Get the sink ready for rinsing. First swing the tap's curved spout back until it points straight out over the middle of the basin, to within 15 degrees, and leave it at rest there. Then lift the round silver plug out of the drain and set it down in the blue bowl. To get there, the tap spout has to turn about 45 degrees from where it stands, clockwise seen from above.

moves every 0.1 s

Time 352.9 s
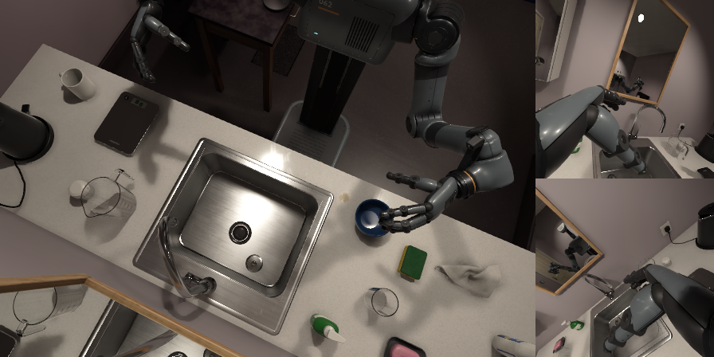C574 R440661367559537428419526447096t517487622i529606624m506607625r482607621e457700473 L570666285411541517533534588096t517513622i529394624m506393625r482393621e626723358

hold
R500501495501500501500t500505502i499494501m500494500r501494500
R499503487503501503500t500511502i499489501m500488500r501488500
R497507475505502507500i499493501m500488500r501489500
R496510462508502510500t500506500i500495500m500495500r500496500
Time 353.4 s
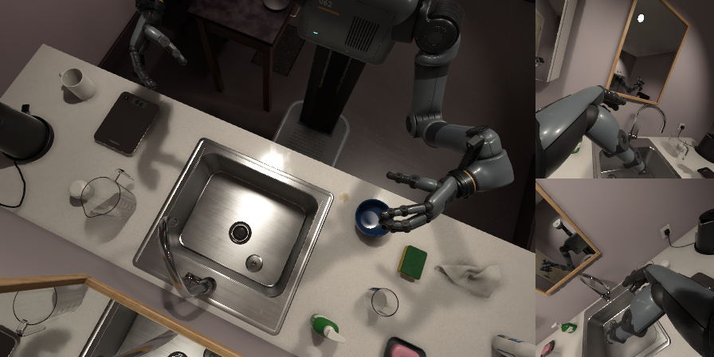C574 R439663360555545430417523450081t517498624i528596625m506595625r483595621e453697472 L570666285411541517533534588096t517513622i529394624m506393625r482393621e626723358

R496512454510503512500t500503500i500496500m500497500r500497500
R496513450510504513500t500499500i500501500m500499500
R496514449510504513500t500505501i500498501m500497500e476459468
R496514449510504513500t500502500i500498500m500499500r500499500e480463461 L501500500
R495514449510504513500t500503500i500498500m500499500e484470454
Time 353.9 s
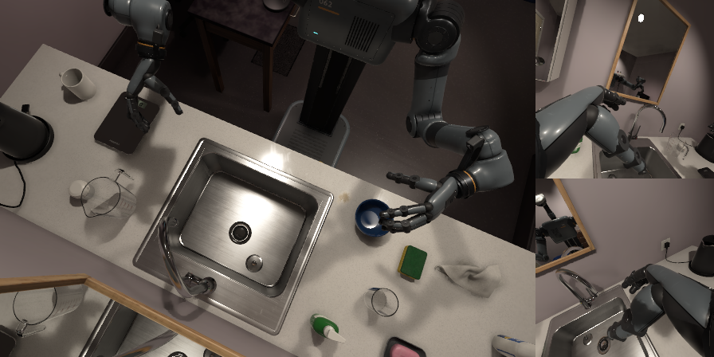C574 R436672333538569439410512458074t517502624i528592625m506593625r483593621e440676456 L570666285411541517533534588096t517513622i529394624m506393625r482393621e626723358

R495514450510504513500t500509500i500495500m500497500e489481448
R495514450511504514500t500517500i499491500m500494500e495492440
R496514448511503514500t500499500i500501500m500499500
R498514448510503513500t500491499m500503500
R499514448509503513500
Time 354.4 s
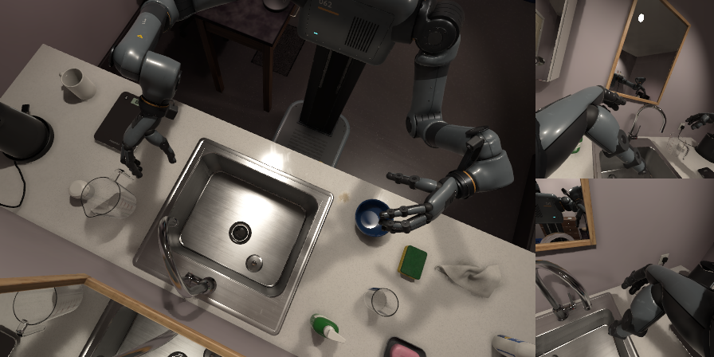C574 R432680306516587453407498464071t517504624i528592625m506591625r483593621e438671425 L570666285411541517533534588096t517513622i529394624m506393625r482393621e627723358

R501514449509503512500
R504513450508503511500
R508511451505502508500
R513510452503501505500
R519508457
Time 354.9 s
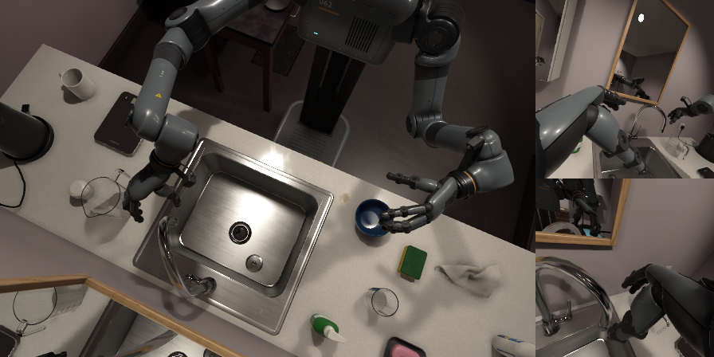C574 R435687280502593463406489467075t517501623i528592625m506592625r483593621e450667396 L570666285411541517533534588096t517513622i529394624m506393625r482393621e627723358

R524506462500501502500e527487465
R529504475499503502500e520485476
R535500492499504502500e510490489
R539499502500505501500e505492494
R539499504500506501500e507491492
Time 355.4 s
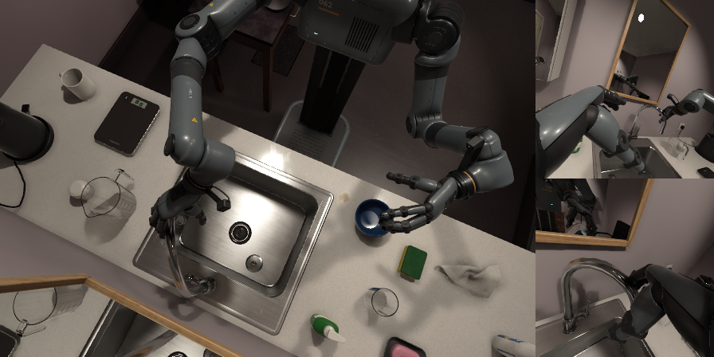C574 R452688272497593463405486473075t517501623i528593625m506592625r483593621e459661385 L570666285411541517533534588096t517513622i529394624m506393625r482393621e627723358

R539500501500506501500i500499499e512490488
R539500496501507502500e520489482
R538500491501508502500e528486478
R536500489501508502500i500499500e532484479
R529500490501506502500e530486482
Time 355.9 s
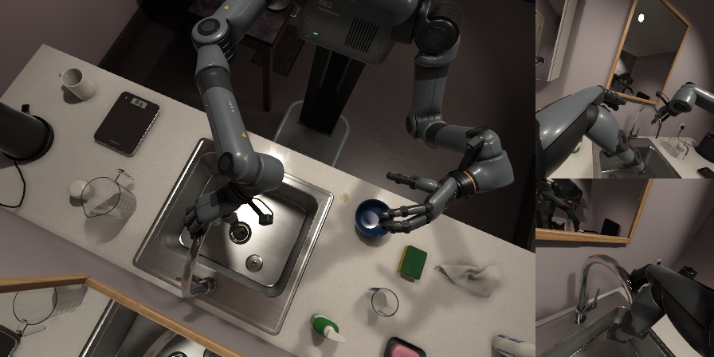C574 R471688269489593464402483487075t517501623i528593624m506592625r483593621e470654376 L570666285411541517533534588096t517513622i529394624m506393625r482393621e627724358

R520499492501504501500e525488486
R510500496i500499501 L499500501
R504500499500501500500
hold
hold
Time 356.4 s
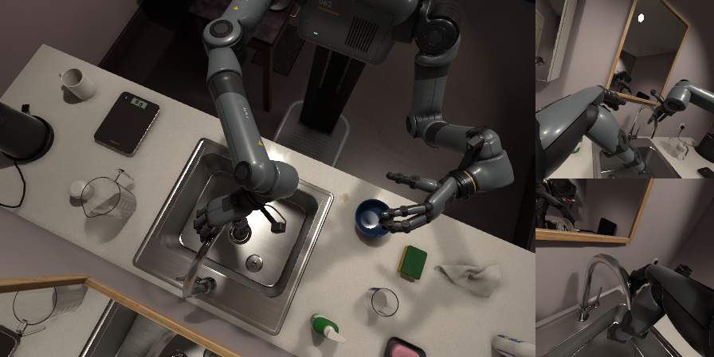C574 R475688267487593465402483490075t517501623i528592625m506592625r483593621e477651372 L570666285411541517533534588096t517513622i529394624m506393625r482393621e627723358

R499500501t500502500m500499500 L501499500
R497499507t500506500i500501500m500495500r500495500 L507498499500499500500
R494499516500499500500 L514496498500498500500
R495497526500494501500t500501500m500499500r500495500 L524493497500497500500
R498494535500488502500t500507500i500496500m500499500 L532491495500496500500
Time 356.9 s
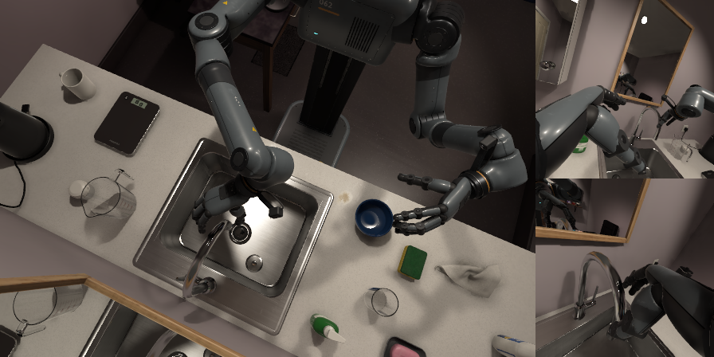C574 R473688275488592464403481484068t517506623i528593625m506589625r484587621e469651377 L578664283410541514529534589096t517513622i529394623m506393625r482393621e629722358

R503493538500485502500t500502500i500499500m500498500 L539489494500495500500
R509493535500483502500i500497500r500499500 L543488493500494500500
R518495524500482502500i500497500 L544489492500494500500
R526496510501483502500 L544489492500494500500
R535499493502484503500t500501500i500501500 L544489491500494500500
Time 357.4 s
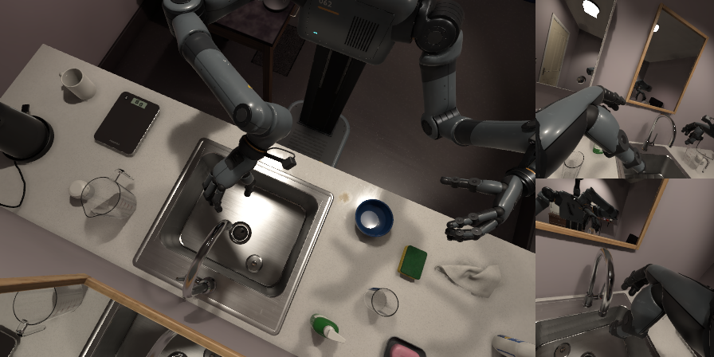C574 R482685288496592461414477455063t517508623i527588625m506586625r484586621e453649391 L601658279409541504519534592096t517513622i529394623m506393625r482393621e637718356

R542502481502484503500t500499500i500498500 L544489490500494500500
R544507477502484503500e518507480 L543489491500494499500e512488493
R542511478501485502500 L539490493500495499500
R535512482501488502500 L532491495500496500500
R528511486500490502500 L526492496500496500500
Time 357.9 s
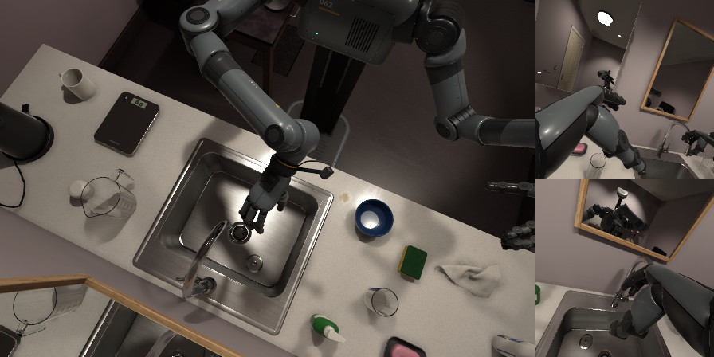C574 R504689277501593464430475433062t517508623i527586625m506586625r484586621e463652381 L622652275409541496511534594096t517513622i529394623m506393625r482393621e644712353

R519508491500493501500 L518494497
R512506494500496500500 L511496498500498500500
R506503497500498500500 L505498499
hold
hold
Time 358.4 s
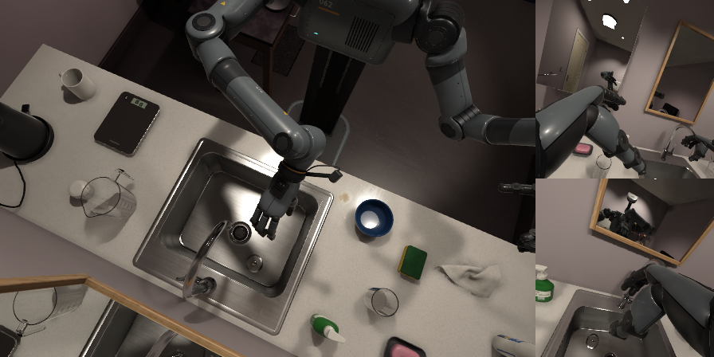C574 R509692275502593464434474429062t517508623i527586625m506586625r484586621e466653378 L626651274409541493508534594096t517513622i529394623m506393625r482393621e646710352

hold
hold
hold
R500502500 L501502500
R500505500e500507500 L500506500e500506499
R500510500e500512500 L500510500e500511499
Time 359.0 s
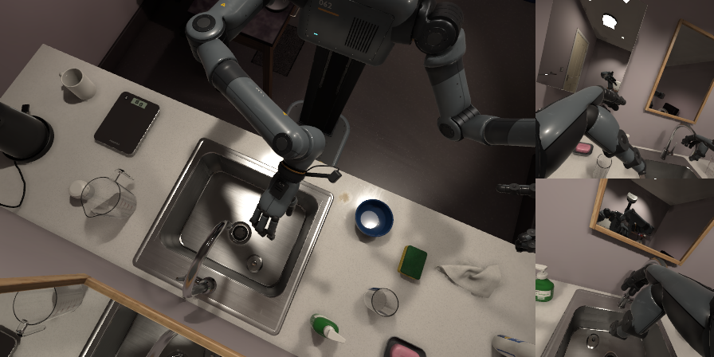C574 R509694275502593464434474429062t517508623i527586625m506586625r484586621e466654378 L626653274409541493508534594096t517513622i529394623m506393625r482393621e646711352

R500514500e500516500 L500513500e500514499
R500517500e500518500 L500517500e500517500
R500521500e500520500 L500522500e499521501
R500525500e500521500 L500525501e499523502
R500525500e500522500 L500524501e499523502
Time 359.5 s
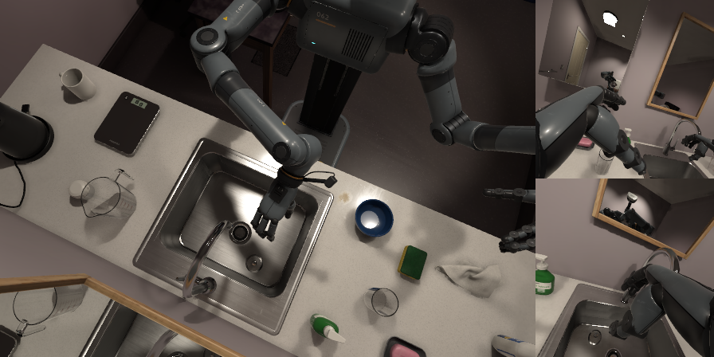C574 R509705274502593464434474429062t517508623i527586625m506586625r484586621e466664378 L626665274409541493508534594096t517513622i529394623m506393625r482393621e645721353

R500522500e499521500 L500521500e500521500
R500521501e499521500 L500521500e500520500
R500519501e499520500 L499519500e500519500
R500518500e500519500 L499517500e501518499
R500519500e500519500 L500519500e501519499
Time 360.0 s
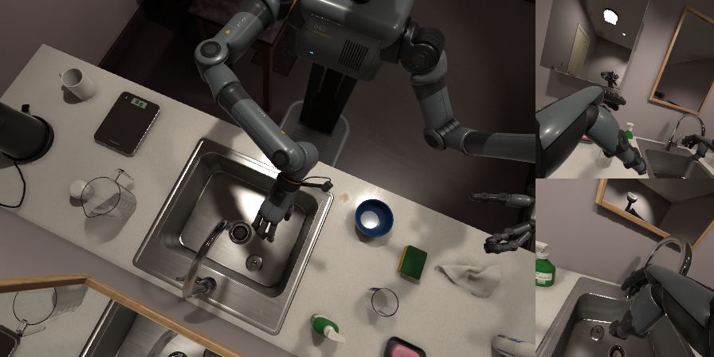C574 R509715275502593464434474429062t517508623i527586625m506586625r484586621e466675378 L626674274409541493508534594096t517513622i529394623m506393625r482393621e645732353

R500521500e499521500 L500521500e500521500
R500520500e499520500 L500520501e500521500
R500521500e499521500 L500520501e500521500
R499520500e499521500 L500520500e500520500
R499519501e499520500 L500520500e500519500
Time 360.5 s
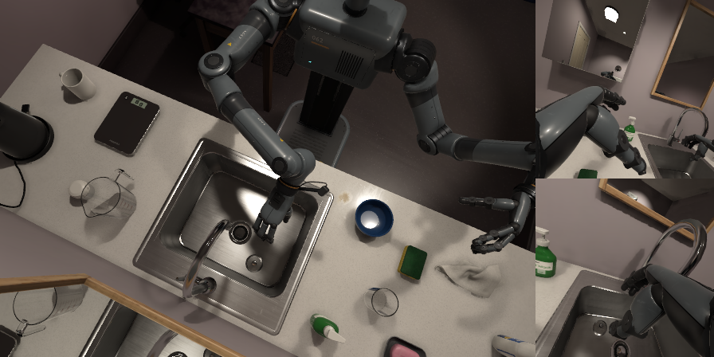C574 R509727274502593464434474429062t517508623i527586625m506586625r484586621e466687378 L626687274409541493508534594096t517513622i529394623m506393625r482393621e645744353

R500518501e500518500 L500519500e500519500
R500519500e500519500 L500519501e500519499
R500520500e500520500 L500520500e500520500
R500520500e500520500 L500520500e500520500
R500519500e500520500 L500519500e500519499
